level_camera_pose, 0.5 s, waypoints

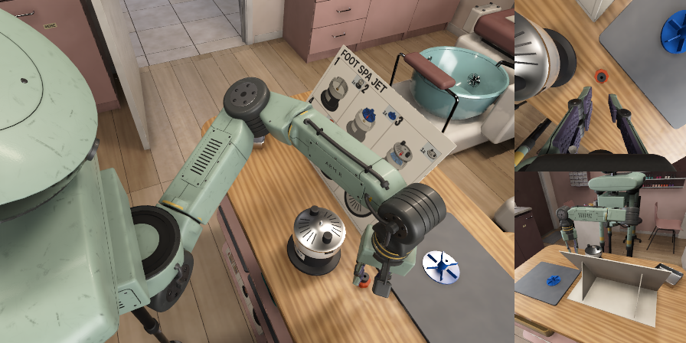R 227 658 286, 2 100 5, 94 0 -35, 27. Base. Camera 752, 0 76 65, 100 0 0
R557665322502600505594500465027 B500500500

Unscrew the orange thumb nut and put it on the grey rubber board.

R558674323510596526594500465048
